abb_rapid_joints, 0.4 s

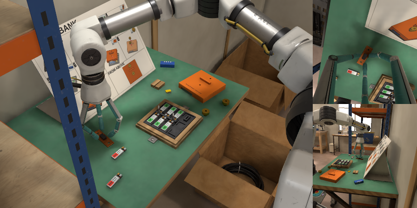R joints 111 26 -113 82 -74 77 -24, 591 -50 877, 0 0 -100, -24 -97 0, 31, tips 0 -22 199, 19 11 199, -19 11 199. Torso joints 273. Camera 94 429 1582, 40 -63 -66, -85 -53 -1
MoveAbsJ [111.3,25.7,-112.7,82.4,-74.1,76.7,-23.9], vmax, fine, tool0;
g_MoveTo 31.3;
Set_thumb [0.0,-22.1,198.9];
Set_index [18.9,10.9,199.2];
Set_middle [-19.1,11.4,199.4];
Set_torso [273.0];

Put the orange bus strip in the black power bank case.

MoveAbsJ [110.9,25.7,-112.7,82.2,-74.4,76.4,-23.9], vmax, fine, tool0;
g_MoveTo 31.5;
Set_thumb [0.0,-21.6,199.0];
Set_index [19.1,10.9,199.1];
Set_middle [-19.4,11.6,199.5];
